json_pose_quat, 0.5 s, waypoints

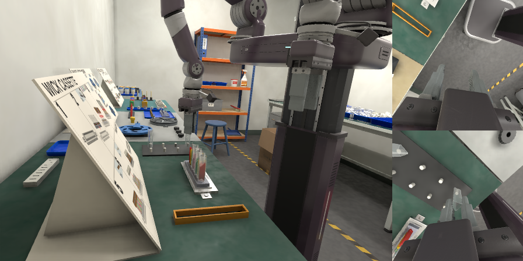R 254 -239 71, 0 0 -100, -89 -46 0, 18. L 267 191 232, 0 0 -100, -100 -8 0, 50. Base. Camera 746 456 284, -58 -78 -24, -81 59 6
{"right": {"position": [0.254, -0.239, 0.071], "rotation": [0.002, 0.856, -0.518, 0.000], "gripper": 0.018}, "left": {"position": [0.267, 0.191, 0.232], "rotation": [0.001, -0.736, 0.677, 0.000], "gripper": 0.050}, "base": [0.000, 0.000, 0.000]}

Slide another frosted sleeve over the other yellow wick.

{"right": {"position": [0.254, -0.238, 0.116], "rotation": [0.002, 0.880, -0.475, 0.000], "gripper": 0.015}, "left": {"rotation": [0.001, -0.740, 0.673, 0.000]}}
